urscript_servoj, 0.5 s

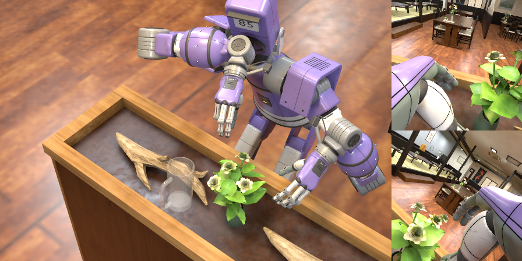R joints 149 9 -72 111 -120 92 -97, 441 145 270, 42 19 -89, 83 31 46, 59, tips 15 10 124, 23 84 125, 6 84 125, -10 40 66. L joints 46 53 37 132 75 -97 65, 435 323 154, 36 -60 -71, -89 -45 -6, 84, tips 15 2 124, 21 -96 125, 4 -96 125, -12 -97 122. Torso joints 369. Camera 1326 808 1398, -52 -46 -72, -64 77 -2
servoj([2.5928, 0.1513, -1.2532, 1.9372, -2.0964, 1.5993, -1.6948]) # right
rq_move(97) # right
set_thumb([0.015, 0.010, 0.124]) # right
set_index([0.023, 0.084, 0.125]) # right
set_middle([0.006, 0.084, 0.125]) # right
set_ring([-0.010, 0.040, 0.066]) # right
servoj([0.8017, 0.9260, 0.6545, 2.2971, 1.3060, -1.6863, 1.1265]) # left
rq_move(33) # left
set_thumb([0.015, 0.002, 0.124]) # left
set_index([0.021, -0.096, 0.125]) # left
set_middle([0.004, -0.096, 0.125]) # left
set_ring([-0.012, -0.097, 0.122]) # left
set_torso([0.369])

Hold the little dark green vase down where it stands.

servoj([2.5427, 0.0676, -1.3694, 2.0250, -2.3675, 1.5112, -1.5847]) # right
rq_move(96) # right
set_thumb([0.015, 0.009, 0.124]) # right
set_middle([0.007, 0.085, 0.125]) # right
servoj([0.6348, 0.5948, 0.5087, 2.4094, 0.9422, -1.4561, 1.2354]) # left
rq_move(32) # left
set_thumb([0.015, 0.003, 0.124]) # left
set_index([0.021, -0.097, 0.125]) # left
